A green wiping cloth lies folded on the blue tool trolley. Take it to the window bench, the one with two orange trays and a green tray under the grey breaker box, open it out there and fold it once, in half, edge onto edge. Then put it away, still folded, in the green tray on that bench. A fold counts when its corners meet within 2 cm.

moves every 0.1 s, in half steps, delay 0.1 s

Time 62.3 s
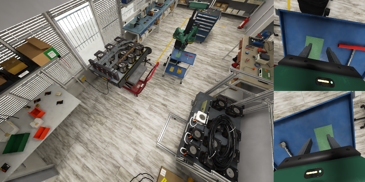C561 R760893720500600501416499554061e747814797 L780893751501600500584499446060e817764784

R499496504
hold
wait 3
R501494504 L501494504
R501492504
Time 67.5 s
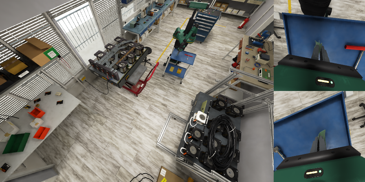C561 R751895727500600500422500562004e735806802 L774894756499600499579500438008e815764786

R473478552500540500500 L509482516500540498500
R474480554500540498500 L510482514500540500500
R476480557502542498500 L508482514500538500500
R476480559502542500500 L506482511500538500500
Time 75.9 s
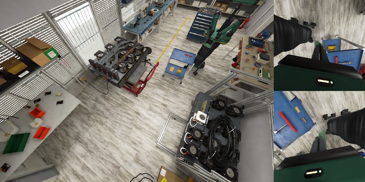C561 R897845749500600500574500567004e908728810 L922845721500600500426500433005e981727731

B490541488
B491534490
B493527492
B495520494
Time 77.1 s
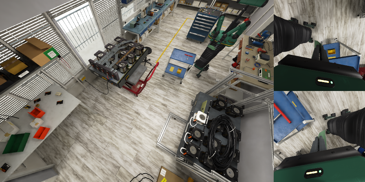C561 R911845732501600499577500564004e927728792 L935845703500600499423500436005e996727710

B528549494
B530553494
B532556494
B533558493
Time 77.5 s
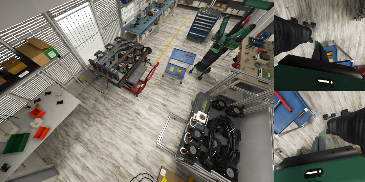C561 R917845703500600500578500562004e933728762 L940845674500600500422500438005e999727679

B533558493
B532556494
B530553494
B528550494
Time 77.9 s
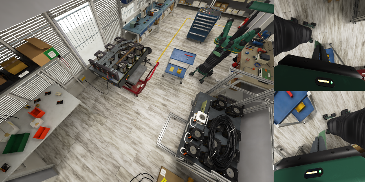C561 R920845679500600500579500561004e936728742 L942845649500600500421500439005e999727657

B525544495
B520537496
B516529497
B512521498
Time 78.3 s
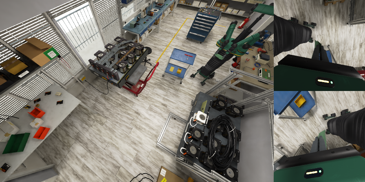C561 R922845659500600500580500560004e940728721 L945845629500600501420500440005e999727636

B507512499
B503505499
B506503498
B514506496
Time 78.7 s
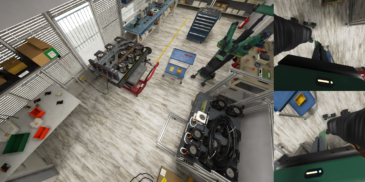C561 R922845655500600500580500559004e941728714 L944845625500600500419500441005e999727628

B523511494
B531515491
B538519489
B545522488
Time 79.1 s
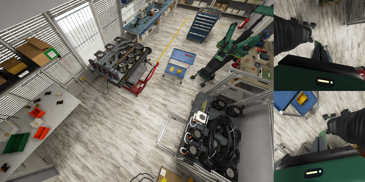C561 R914845645500600499582500557004e934728702 L935845614500600500418500443005e996727615

B551524486
B555525484
B558527484
B561528484
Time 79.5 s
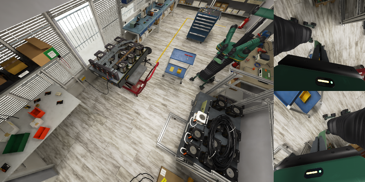C561 R901845629500600500584500554004e925728688 L922845597500600500416500446005e984727599

B562528483
B561528483
B559528483
B557527484
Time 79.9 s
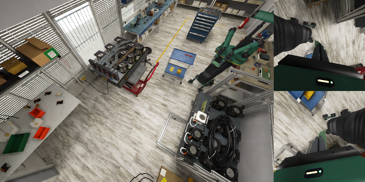C561 R883845608500600500587500550004e910728667 L901845576500600500413500451005e964727575

B553525486
B547522487
B541519488
R503496509500502500500 B534516490
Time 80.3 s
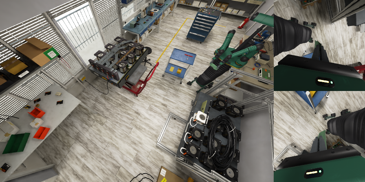C561 R866845591500600500589500545004e894728646 L883845557500600501411500455005e943727551

B526513493
B518509495
B510505497
hold
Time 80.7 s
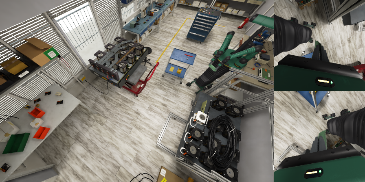C561 R859845585501600500590499543004e889728640 L876845551500600501410500456005e936727544

hold
hold
hold
hold
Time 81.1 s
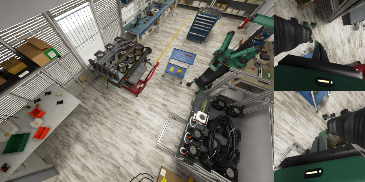C561 R860845586500600500590500543004e888728640 L876845552500600500410500456005e936727544

hold
hold
hold
hold
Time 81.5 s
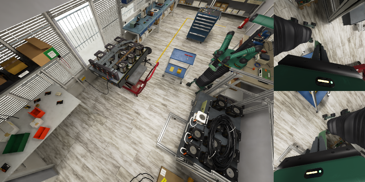C561 R860845585500600500590500543004e888728640 L876845551500600500410500456005e936727544

B505500499
B513500497
B521500495
B529500493
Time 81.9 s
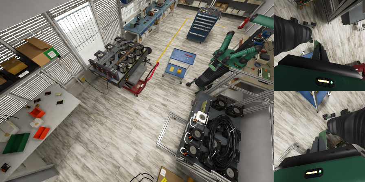C561 R857845585500600500590500543004e886728639 L873845551499600500410500457005e934727543

B538500491
B546500489
B552500487
B557500486
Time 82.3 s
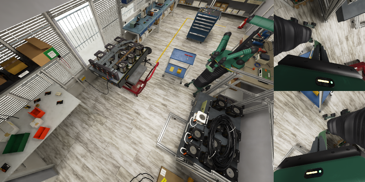C561 R837845579500600500592500539004e867728632 L852845545500600500408500460005e911727534

B562500485
B566500484
B568500484
B569500484
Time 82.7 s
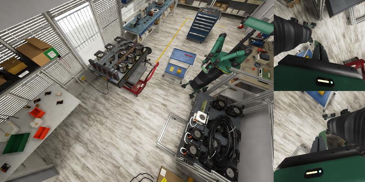C561 R813845573500600500593500536004e849728626 L827845538500600500407500464005e890727527

B569500484
B567500484
B565500484
B562500485
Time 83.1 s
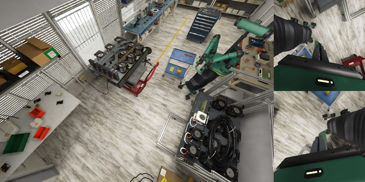C561 R784845568501600500595500531004e823728619 L796845532500600500405500469005e858727517

B557500486
B551500488
B544500489
B537500491
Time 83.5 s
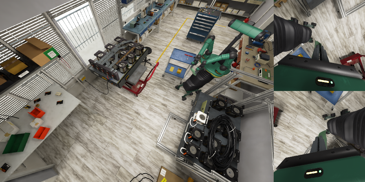C561 R758845564501600500596499527004e797728613 L768845528500600500404500473005e827727510

B529500493
B520500495
L506496501 B512500497
B506500499
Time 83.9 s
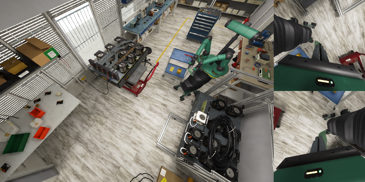C561 R749845563501600500597499525004e788728611 L758845527500600500403500475005e817727508

B507500500
B515501500
B525501499
R490502496 B534500499
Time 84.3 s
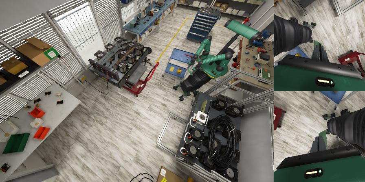C561 R744845562500600500597500525004e782728609 L754844526499600500403499475005e810727506

B543500499
B551501499
B557501499
B561501499
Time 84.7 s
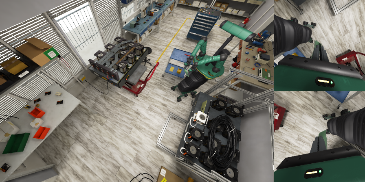C561 R722845556500600500597500525004e760728604 L731845520500600500403500475005e788727500

B564501498
B567501498
B568501498
B567501498
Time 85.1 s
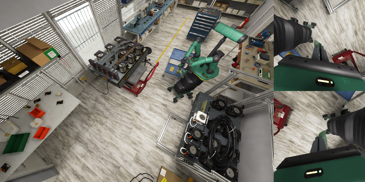C561 R694845549500600500597500524004e733728596 L703845513500600500403500476005e760727493

B565501499
B562500499
B557500498
B551501498
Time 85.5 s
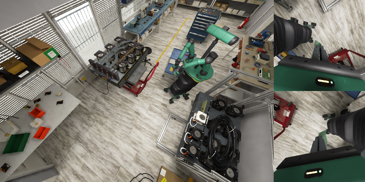C561 R670845543501600500597500524004e713728591 L679845507500600500403500476005e740727487

B544501499
B536500499
B527500499
B517501500
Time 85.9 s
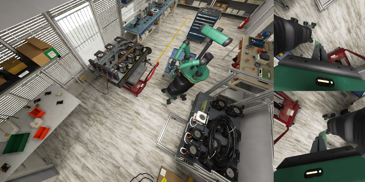C561 R651845539501600500597499523004e691728586 L660845502500600500403500476005e718727482

B508500500
B505499504
B511497514
B520495524
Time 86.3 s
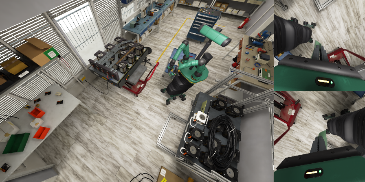C561 R649845536500600500597500525004e686728584 L658844500499600500403499475005e715727481

B530492535
B538490545
B546489554
B553488561
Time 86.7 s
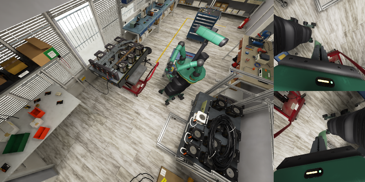C561 R632845522500600500593500538004e664728574 L647845488500600500407500462005e706727476

B559487567
B562487572
B565487575
B566486577
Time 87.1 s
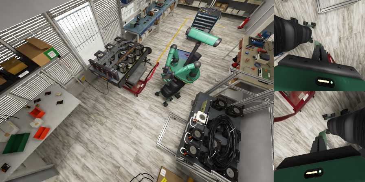C561 R611845496501600500583500556004e631728553 L633845465500600500418500443005e694727465

B566486576
B564486574
B561487571
B556488565
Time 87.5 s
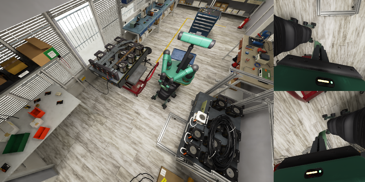C561 R597845463501600500568499574004e603728523 L624845437500600500433500426005e684727452

B551489558
B544490550
B535491541
B526493531
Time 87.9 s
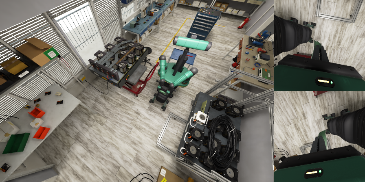C561 R591845438501600500555499583004e588728499 L622845417500600501445500416005e679727442

B517496521
B508498510
B504499502
B506500499
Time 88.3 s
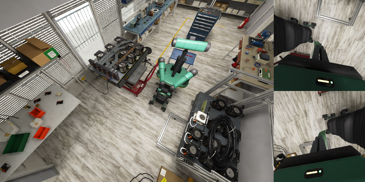C561 R590845432501600500552499586004e585728493 L623845413500600500448500414005e678727440

B512501498
B519501498
B525501498
B530501497
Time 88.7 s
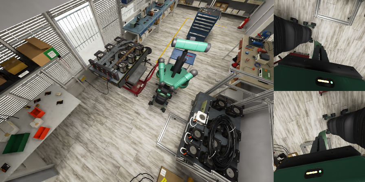C561 R588845427500600500552500585004e582728489 L620845408500600500448500415005e675727435

B535502497
B541502497
B546502497
B550502496
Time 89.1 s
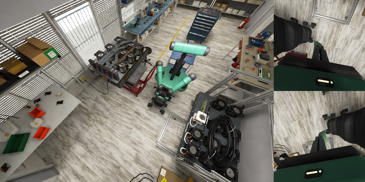C561 R578845411500600500553500585004e572728471 L610845391500600500447500415005e664727416

B554502496
B558503496
B562503495
B565503495
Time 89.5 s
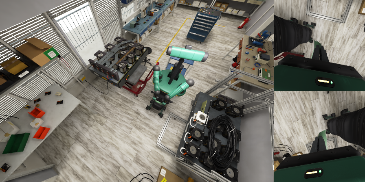C561 R564845389500600500554500584004e560728450 L596845369500600500446500416005e651727394

B567502495
B569503495
B570503495
B571503494
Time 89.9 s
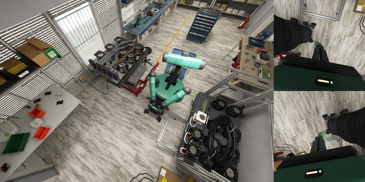C561 R548845364500600500556500583004e544728425 L579845343500600500445500417005e635727367

B572503494
B573503495
B573503495
B571503495
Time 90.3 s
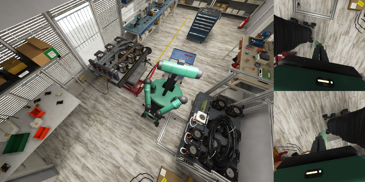C561 R532845341500600500557500582004e532728406 L563845320500600500443500418005e621727347

B570503495
B568502494
B566502495
B563503495
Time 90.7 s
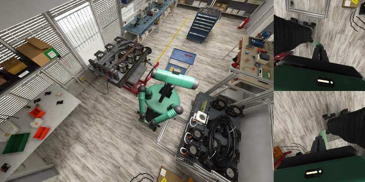C561 R515845316500600500558500581004e515728380 L545845294500600500442500418005e604727320

B560503495
B557503496
B553502496
B548502496
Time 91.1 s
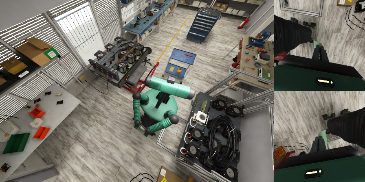C561 R498845293500600500559500580004e498728354 L528845271500600500441500419005e585727292

B543502497
B538502497
B533501498
B528501498
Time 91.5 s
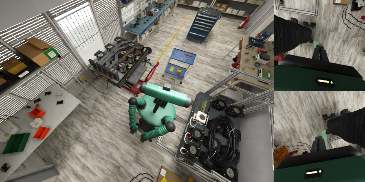C561 R488845279501600500560500580004e488728341 L518845257500600500440500420005e575727278

B523501498
B517501499
B510500499
B505500499
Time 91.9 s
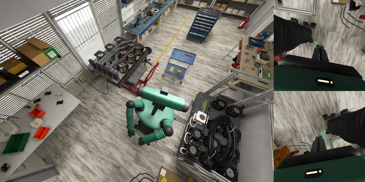C561 R483845273501600500560499580004e484728335 L513845250500600500440500420005e571727272

B503500499
B504500497
B508500494
B512500491
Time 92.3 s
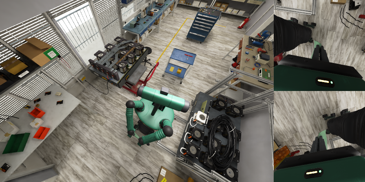C561 R482845273500600500561500579004e482728333 L511845250500600500439500421005e568727269

B516500489
B521500486
B525500483
B528500481
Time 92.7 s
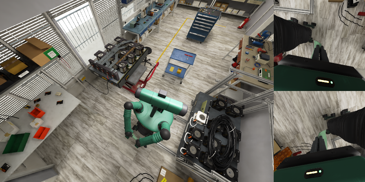C561 R474845269500600500564500577004e478728331 L503845245500600500436500423005e563727264

B532500478
B536499475
B539499473
B542499471
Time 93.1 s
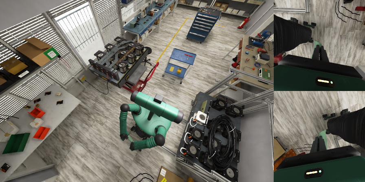C561 R461845264500600500569500572004e469728325 L488845238500600500431500427005e549727253

B546499469
B549499467
B552499464
B554499462
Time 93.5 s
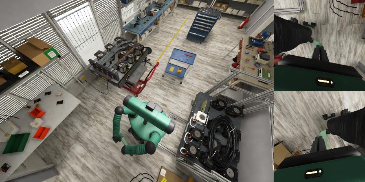C561 R438845257500600500577500564004e452728316 L462845228500600500423500436005e522727235

B557499461
B560498459
B562498457
B564498456
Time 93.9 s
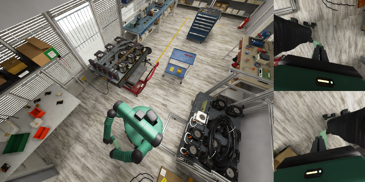C561 R415845253500600500583500555004e438728311 L436845222500600500417500444005e500727224

B566498455
B568498453
B570498452
B571497451
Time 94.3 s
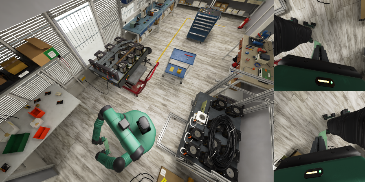C561 R381845252500600500591500541004e411728305 L397845217500600500409500458005e456727208

B572497450
B573497450
B574497450
B574497449
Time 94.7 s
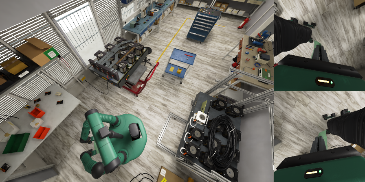C561 R353845255500600500596500529004e392728304 L363845219500600500404500471005e426727203

B575497448
B575497448
B575498449
B574498449
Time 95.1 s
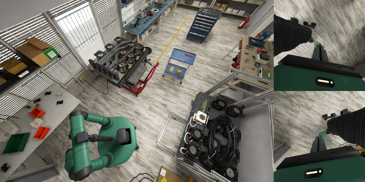C561 R316845265500600500599500511004e361728307 L320845228500600500401500489005e374727201

B574497449
B573497450
B572497451
B571497451
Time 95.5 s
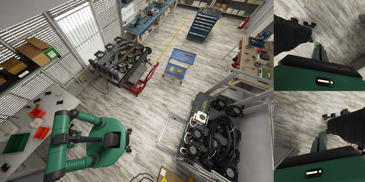C561 R290845277500600500600500498004e343728312 L289845239500600500400500502005e344727204

B570497452
B568498453
B566498454
B564498456
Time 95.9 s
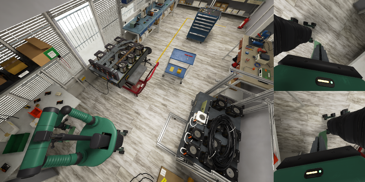C561 R263845294500600500599500483004e321728321 L257845257500600500401500517005e306727214

B562498457
B560498459
B557498461
B555499462
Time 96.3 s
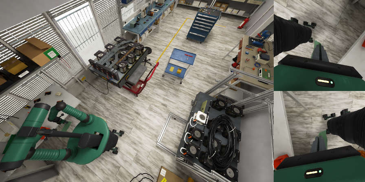C561 R242845312500600500595500470004e303728331 L231845276500600500404500529005e274727228

B552499464
B549499466
B546499469
B543499471
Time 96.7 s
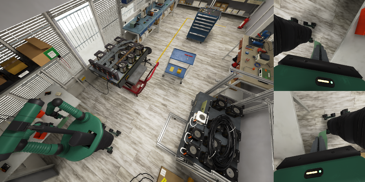C561 R225845331500600500591500459004e286728344 L210845297500600500409500541005e243727246

B539499473
B535499475
B532500478
B529500480
